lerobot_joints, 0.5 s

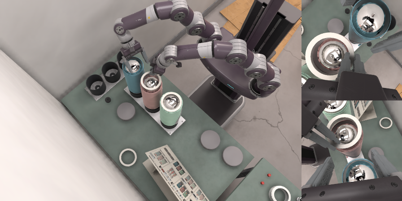R joints 34 42 -19 86 -149 -86 -119, 472 -331 426, 11 55 -83, 98 -20 0, 88. L joints -49 42 -7 72 3 49 -7, 436 -263 397, 24 -33 -91, -82 -58 0, 11. Torso joints 621. Base. Camera 830 188 1574, -22 -27 -94, -71 70 -4
{"right_j1.pos": 34.3, "right_j2.pos": 41.8, "right_j3.pos": -18.7, "right_j4.pos": 86.2, "right_j5.pos": -148.7, "right_j6.pos": -86.2, "right_j7.pos": -119.4, "right_grip.pos": 93, "left_j1.pos": -49.4, "left_j2.pos": 41.7, "left_j3.pos": -6.7, "left_j4.pos": 71.7, "left_j5.pos": 2.8, "left_j6.pos": 49.1, "left_j7.pos": -6.7, "left_grip.pos": 12, "t1.pos": 620.5, "forward.pos": 0.0, "left.pos": 0.0, "turn_left.pos": 0.0}

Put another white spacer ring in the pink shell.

{"right_j1.pos": 34.3, "right_j2.pos": 41.8, "right_j3.pos": -18.7, "right_j4.pos": 86.2, "right_j5.pos": -148.7, "right_j6.pos": -86.2, "right_j7.pos": -119.4, "right_grip.pos": 93, "left_j1.pos": -49.3, "left_j2.pos": 41.6, "left_j3.pos": -5.4, "left_j4.pos": 73.6, "left_j5.pos": 3.0, "left_j6.pos": 46.1, "left_j7.pos": -7.0, "left_grip.pos": 0, "t1.pos": 620.6, "forward.pos": 0.1, "left.pos": 0.1, "turn_left.pos": 0.0}
